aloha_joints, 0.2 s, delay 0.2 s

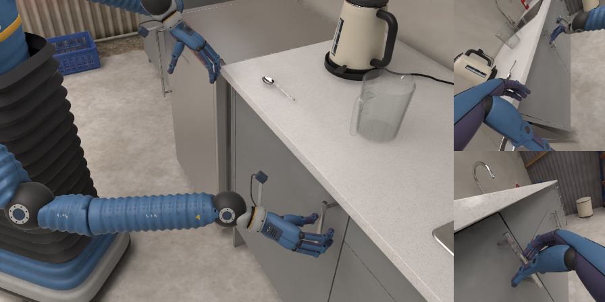R joints 45 10 -28 60 0 -25 104, 1065 -98 756, 64 68 -36, 73 -68 0, 45, tips 15 12 144, 23 72 142, 6 72 142, -10 73 137. L joints 50 49 -45 132 41 -98 59, 598 209 921, 0 0 -100, -100 0 0, 116, tips 15 27 139, 23 -111 142, 6 -111 142, -11 -111 137. Torso joints 336. Camera 1102 -848 1595, -27 72 -64, 94 34 -1
[0.877, 0.849, -0.785, 2.305, 0.710, -1.712, 1.031, 1.00, 0.015, 0.027, 0.139, 0.023, -0.111, 0.142, 0.006, -0.111, 0.142, -0.011, -0.111, 0.137, 0.785, 0.170, -0.490, 1.054, -0.006, -0.432, 1.808, 0.39, 0.015, 0.012, 0.144, 0.023, 0.072, 0.142, 0.006, 0.072, 0.142, -0.010, 0.073, 0.137, 0.336]

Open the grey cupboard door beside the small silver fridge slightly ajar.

[0.877, 0.849, -0.785, 2.305, 0.710, -1.712, 1.031, 1.00, 0.015, 0.027, 0.139, 0.023, -0.111, 0.142, 0.006, -0.111, 0.142, -0.011, -0.111, 0.137, 0.784, 0.173, -0.490, 1.062, -0.002, -0.437, 1.807, 0.39, 0.015, 0.011, 0.144, 0.023, 0.072, 0.142, 0.006, 0.072, 0.142, -0.010, 0.072, 0.137, 0.336]
